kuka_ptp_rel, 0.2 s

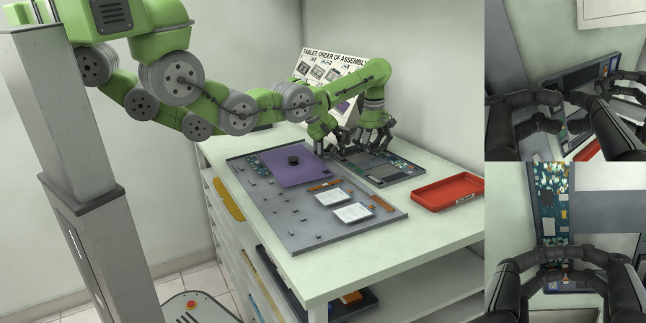R joints 14 48 23 26 139 120 -33, 667 -345 5, 0 -1 -100, -93 38 0, 0, tips 18 -6 129, 18 4 129, -18 9 131, -18 -9 131. L joints -43 43 4 61 154 90 -16, 587 -280 19, 38 -37 -85, 73 -44 52, 0, tips 0 0 146, 18 -11 108, -18 -11 108, -18 11 109. Torso joints 642. Base. Camera -306 -848 540, 58 68 -45, 72 -68 -12

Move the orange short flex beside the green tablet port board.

R: PTP_REL {A1 0.07, A2 0.03, A3 0.12, A4 -0.06, A5 -0.08, A6 0.15, A7 -0.15}
L: PTP_REL {A1 0.00, A2 0.04, A3 -0.03, A4 -0.06, A5 0.02, A6 -0.04, A7 0.02}
